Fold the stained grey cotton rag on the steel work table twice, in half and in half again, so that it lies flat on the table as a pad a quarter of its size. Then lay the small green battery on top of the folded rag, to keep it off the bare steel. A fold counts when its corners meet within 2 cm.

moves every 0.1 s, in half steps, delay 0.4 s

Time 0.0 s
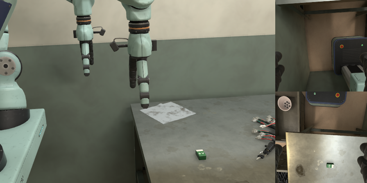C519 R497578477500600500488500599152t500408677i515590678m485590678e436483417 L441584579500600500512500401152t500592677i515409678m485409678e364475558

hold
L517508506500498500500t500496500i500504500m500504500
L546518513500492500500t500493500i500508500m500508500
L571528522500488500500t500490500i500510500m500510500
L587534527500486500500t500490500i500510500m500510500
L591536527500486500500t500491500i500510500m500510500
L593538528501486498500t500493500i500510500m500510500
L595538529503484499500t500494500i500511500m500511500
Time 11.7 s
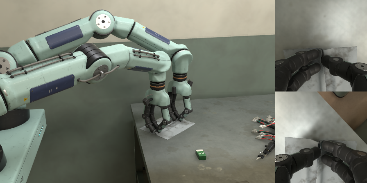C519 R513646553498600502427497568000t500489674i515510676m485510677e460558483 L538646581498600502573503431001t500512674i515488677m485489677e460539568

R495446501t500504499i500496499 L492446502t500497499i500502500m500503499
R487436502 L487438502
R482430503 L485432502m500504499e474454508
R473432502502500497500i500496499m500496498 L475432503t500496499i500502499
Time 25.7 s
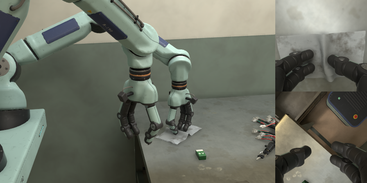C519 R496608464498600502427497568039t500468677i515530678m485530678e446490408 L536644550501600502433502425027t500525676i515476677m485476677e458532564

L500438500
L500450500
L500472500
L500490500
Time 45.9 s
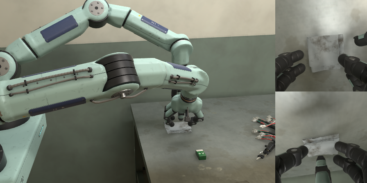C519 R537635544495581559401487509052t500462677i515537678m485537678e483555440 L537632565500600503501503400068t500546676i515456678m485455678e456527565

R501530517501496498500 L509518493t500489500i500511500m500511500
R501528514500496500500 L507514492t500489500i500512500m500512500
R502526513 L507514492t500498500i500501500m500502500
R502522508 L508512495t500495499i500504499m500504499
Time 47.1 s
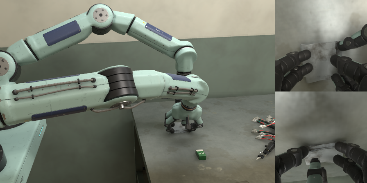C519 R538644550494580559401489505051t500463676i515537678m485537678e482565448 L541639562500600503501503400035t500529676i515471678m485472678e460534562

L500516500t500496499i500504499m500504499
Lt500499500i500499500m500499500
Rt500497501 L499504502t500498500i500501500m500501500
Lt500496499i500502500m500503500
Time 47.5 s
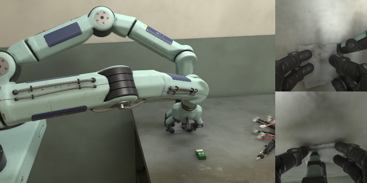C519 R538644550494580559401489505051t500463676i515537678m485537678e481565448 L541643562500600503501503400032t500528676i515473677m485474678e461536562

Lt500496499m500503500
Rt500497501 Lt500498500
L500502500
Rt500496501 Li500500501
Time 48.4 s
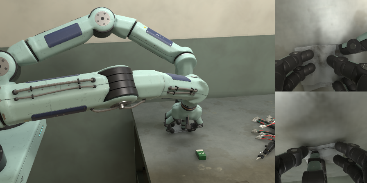C519 R538644550494580559401489505051t500463676i515537678m485537678e482565448 L541645562500600503502503400024t500523675i515476677m485477677e461537563

L501502510t500495499i500504499
L500502507i500503500m500503500e498506511
Rt500495501 L500502507t500497500i500503500m500503500
Li500503500m500503500
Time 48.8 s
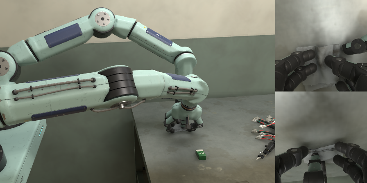C519 R538644550494580559401489505052t500463676i515537678m485537678e482565448 L541645564500600503502503400013t500517674i515481676m485481676e461537563

Lt500497500i500503500m500503500
Li500503500m500503500
Lt500497500
Lt500498500
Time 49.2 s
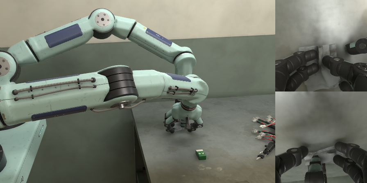C519 R538644550494580559401489505052t500462676i515537678m485537678e482565448 L541645566500600503501503400005t500513673i515484676m485485676e461538565

Lt500500501m500501500
Lt500502501i500500501
R500504500 Lt500502501i500499501m500500501
R499494497 Lt500507502i500495501m500496501
R500480493 L499500497t500515502i500488501m500488501
R501470491t500499500 L500500493t500519502i500484501m500483501
R499470490t500503499 L501500491t500518502m500486501
R500482493 L501502491t500513501
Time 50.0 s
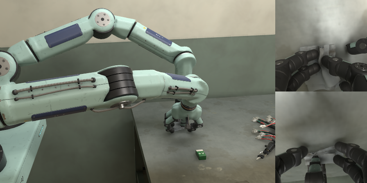C519 R538644550494580559401489505053t500461677i515537678m485537678e482565448 L541645566500600503501503400002t500511674i515486677m485487677e460538565

L499502490t500510501
Rt500502500 L499502490
Rt500501500 L500502493
L499504495i500501500m500501500
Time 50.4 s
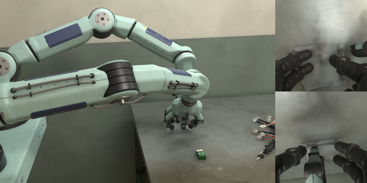C519 R538639548493580559401488505054t500460677i515537678m485537678e482561446 L541645565500600503501503400035t500529676i515471678m485472678e460538565

Lt500496499i500503499m500504499
L499502497t500491498i500506498m500507498
Lt500490498i500507498m500508498
hold
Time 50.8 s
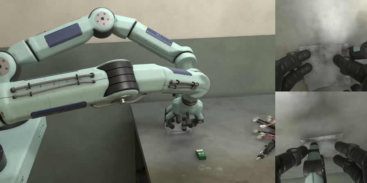C519 R538639548493580559401488505052t500462676i515537678m485537678e482561445 L541645563500600503502503400043t500536676i515470678m485470678e461537564

Lt500497500i500503500
Lt500500501i500501501m500501501
Lt500501501i500500501m500499501
Lt500502501
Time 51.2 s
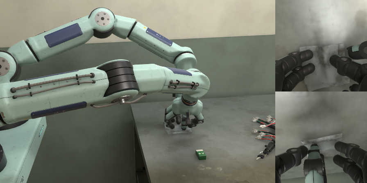C519 R538639548493580559401488505052t500462676i515537678m485537678e482561445 L541645563500600503502503400028t500527675i515476676m485477677e461537564

R502504504500496500500
R507512511500488500500 Lt500502501i500499501
R505520515500486500500
R501524514
R501524510
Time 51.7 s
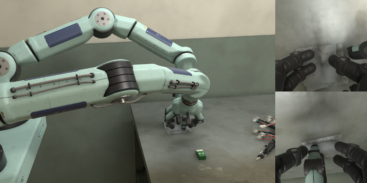C519 R538639548493580559401488505052t500462676i515537678m485537678e482561445 L541645563500600503501503400026t500526675i515477677m485478677e461537564

R502520508
R501514505 Lm500499501
hold
hold
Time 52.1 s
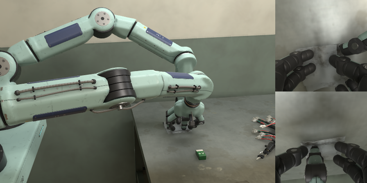C519 R539642550489580558401488498052t500462676i515537678m485537678e480569453 L541645563500600503501503400028t500527676i515476678m485478677e461537564

hold
L501502505t500500501i500501500m500501500
Rt500498501 L501504510t500497500i500504499m500504499
Ri500500501 L502504513t500493498i500506498m500506498
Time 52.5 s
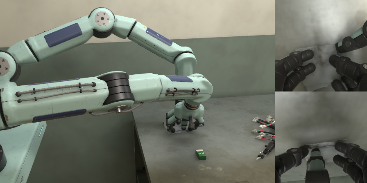C519 R539644551489580559401488498051t500463676i515537678m485537678e479571455 L541645563500600503501503400028t500527676i515476678m485477678e461537564

L502504513t500491497i500508498m500508498
L502504513
L501502510500500500500t500495499i500504499m500504499
L500502507t500496500i500503500m500503500
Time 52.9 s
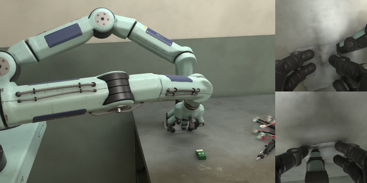C519 R539644551489580559401488498051t500463676i515537678m485537678e479571455 L541645564500600503501503400025t500526676i515478677m485479678e461538564

Rt500497501 L501502505i500503500m500503500
Lt500497500i500503500m500503500
Lt500497500i500503500m500503500
Lt500496499i500503499m500503499
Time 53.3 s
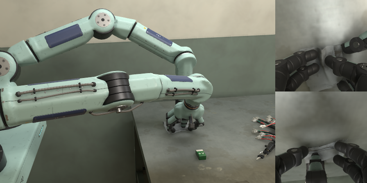C519 R539644551489580559401488498051t500463676i515536678m485537678e479571455 L541645566500600502501502400010t500518674i515485676m485486676e461539565

Ri500501500 Lm500503499
Lt500497500i500503500
Li500502500
Lm500501500
Lt500500501i500501500m500500501
Rt500496500 Lt500502501i500500501
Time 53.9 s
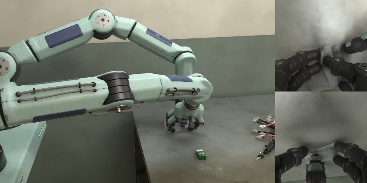C519 R539644551490580559401488498051t500463677i515536678m485537678e479571455 L542645567500600502501502400001t500514674i515489675m485491675e461539565

R500500504501498503500i500501499 Lt500503501i500499501m500498501
R502490508501498505500e485534537 L500502500t500503501i500499501m500498501
R501490503499500509500t500498501e478546548 Li500499501
R499496495499502509500t500501500e481538540 Lt500503502i500498501m500499501
R500502493t500503500i500500501 Lm500499501
hold
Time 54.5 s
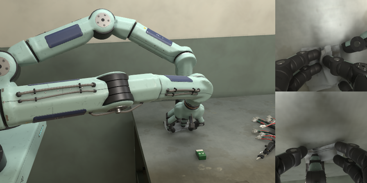C519 R539644552488580559401488497054t500460677i515537678m485537678e478572456 L542645567500600503501503400002t500514674i515489677m485490676e461539565

hold
Ri500499500
hold
hold
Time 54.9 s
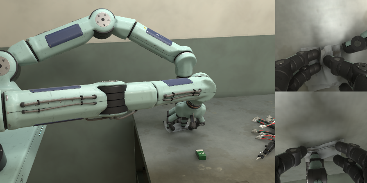C519 R539643552485579559401483498054t500461677i515537678m485537678e475579463 L542645567500600503501503400004t500515675i515488677m485489677e461538565

R503498502499500495500
R503494502499500490500
R501490498500500488500
R499490497501500487500
R500490500501500487500
R502488501500500481500
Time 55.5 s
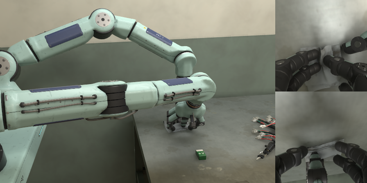C519 R539643552486580558401484498053t500462677i515537678m485537678e476578461 L542645567500600502501502400005t500515675i515487678m485489677e461538565

R503486502499500474500
R510490506501500479500
R516498512
R516510516
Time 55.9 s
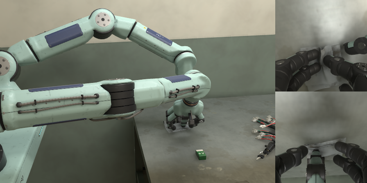C519 R540641552494581559400494498053t500462677i515537678m485537678e481573449 L542645567500600503501503400005t500515675i515487678m485489678e461538565

R512518514
R505520510
R503520507
R502512504
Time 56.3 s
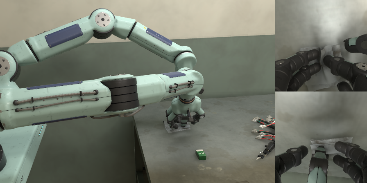C519 R542639553504581559400507498053t500462677i515537678m485537678e483569445 L542645567500600503501503400005t500515676i515487678m485489678e461538565

hold
hold
L499504502487500502500
L500502504474500501500
